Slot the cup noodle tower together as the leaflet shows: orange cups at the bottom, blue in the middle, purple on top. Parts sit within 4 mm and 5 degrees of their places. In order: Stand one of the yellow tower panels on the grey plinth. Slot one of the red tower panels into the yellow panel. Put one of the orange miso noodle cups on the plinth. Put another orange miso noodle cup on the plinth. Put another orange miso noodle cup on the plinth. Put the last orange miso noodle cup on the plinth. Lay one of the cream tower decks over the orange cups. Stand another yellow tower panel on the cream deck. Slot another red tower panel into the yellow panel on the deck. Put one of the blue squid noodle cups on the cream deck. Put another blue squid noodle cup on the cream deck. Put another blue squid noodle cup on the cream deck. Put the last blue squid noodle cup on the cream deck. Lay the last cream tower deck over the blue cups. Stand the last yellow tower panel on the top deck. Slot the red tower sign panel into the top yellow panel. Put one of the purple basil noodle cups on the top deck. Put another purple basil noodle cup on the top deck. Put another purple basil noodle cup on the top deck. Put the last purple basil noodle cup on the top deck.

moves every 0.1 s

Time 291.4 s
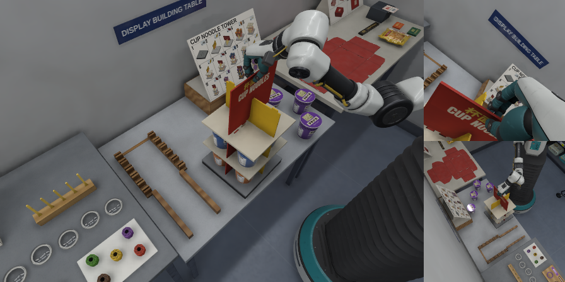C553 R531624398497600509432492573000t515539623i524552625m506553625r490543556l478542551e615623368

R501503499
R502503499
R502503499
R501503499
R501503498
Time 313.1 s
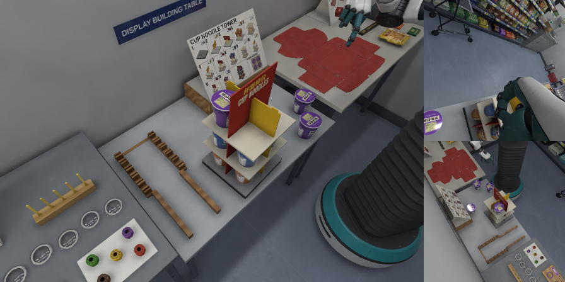C553 R612618449483599501492500400061t512504624i519535573m504625621r490540566l479539559e674622492

hold
hold
R500512498500502499500
R501526497500504499500
R502539497499506498500
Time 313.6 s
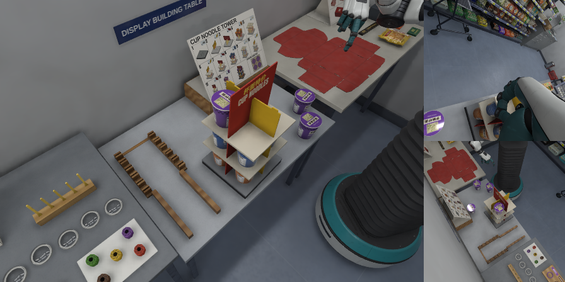C553 R613623448484599502489500401061t512504624i519535573m504625621r490540566l479539559e677624493

R503547497499508498500
R503552497499508498500
R502553496499508498500
R502553496499508497500
R502552496499508497500
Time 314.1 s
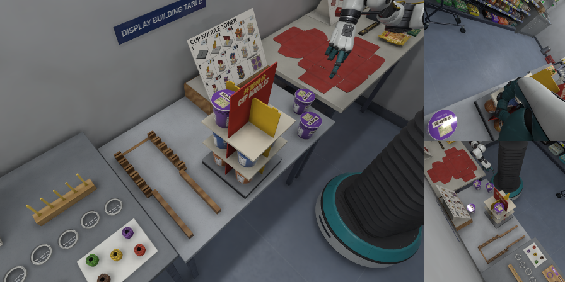C553 R614649447489599502476499403061t512504624i519535573m504625621r490540566l479539559e690634496

R502552496499508498500
R502552496500508498500
R502553496500508498500
R502553496499508498500
R502552496499509498500
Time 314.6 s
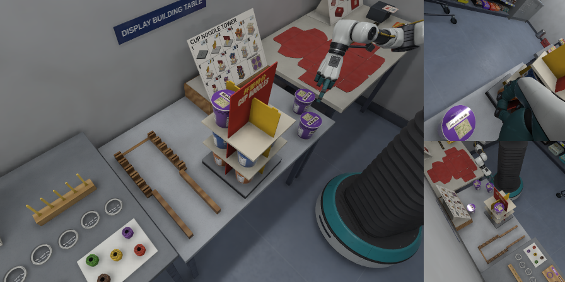C553 R615681445495600501460499408061t512504624i519535573m504625621r490540566l479539559e699650486

R502552497500508498500
R502551497500508497500
R501546497499507498500
R501536497500506499500
R502525498500504499500
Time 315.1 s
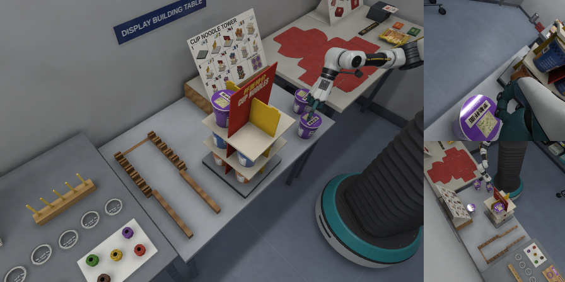C553 R616706444499600500448499414061t512504624i519535573m504625621r490540566l479539559e705661473

R501511498
R500502499
R500498499
hold
R501499499
R501506499
